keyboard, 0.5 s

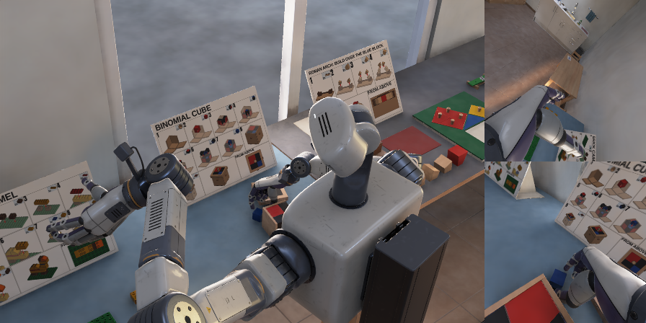R 80 1451 1538, -18 94 -29, -86 0 51, 26, tips 15 19 124, 15 75 125, 6 44 74, -10 40 66, -22 39 59. L -327 870 926, -77 34 54, 43 -35 83, 96, tips 15 12 123, 21 -106 124, 4 -106 125, -13 -107 122, -28 -104 102. Base. Camera 2225, 1 63 78, 100 -1 0

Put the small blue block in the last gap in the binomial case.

R> f6 s1 x4 thumb 0 5 0 index 0 -5 0
